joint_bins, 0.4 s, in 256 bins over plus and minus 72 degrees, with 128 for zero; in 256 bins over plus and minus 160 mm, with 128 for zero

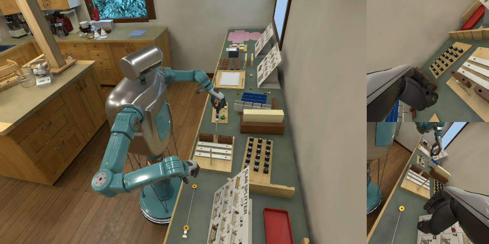R joints 9 75 7 113 105 -78 -43, 374 -359 1073, 0 0 -100, 42 91 0, 32, tips 15 23 125, 21 71 126, 4 70 125. L joints 61 49 -48 134 49 -98 59, 431 188 1087, 0 0 -100, -99 11 0, 13, tips 15 -32 124, 21 -59 125, 4 -61 125. Torso joints 371. Base. Camera 566 -921 1893, -25 73 -63, 96 25 -9

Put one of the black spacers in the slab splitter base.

128 128 128 128 128 128 128 87 128 128 128 128 128 128 128 128 128 136 107 118 120 127 129 119 0 128 128 128 128 128 128 128 128 128 128 128 128 128
